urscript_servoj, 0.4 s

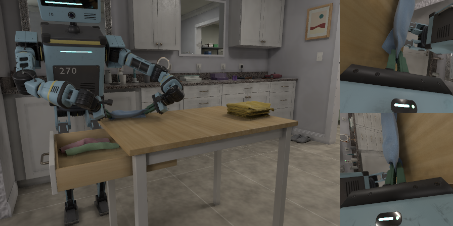R joints 87 5 -83 58 -57 75 -33, 422 106 789, -60 61 -51, 65 0 -76, 5. L joints 79 48 -68 63 -59 107 -59, 422 320 791, -61 -61 -50, -63 0 77, 6. Torso joints 406. Base. Camera 1630 -150 1017, -87 45 -18, 46 89 -1
servoj([1.5116, 0.0829, -1.4499, 1.0199, -0.9910, 1.3118, -0.5722]) # right
rq_move(244) # right
servoj([1.3745, 0.8452, -1.1894, 1.0994, -1.0271, 1.8640, -1.0368]) # left
rq_move(240) # left
set_torso([0.406])
set_base([0.000, 0.000, 0.0000])

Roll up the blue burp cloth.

servoj([1.5113, 0.0833, -1.4499, 1.0217, -0.9908, 1.3119, -0.5705]) # right
rq_move(211) # right
servoj([1.3749, 0.8436, -1.1894, 1.0968, -1.0267, 1.8648, -1.0374]) # left
rq_move(233) # left
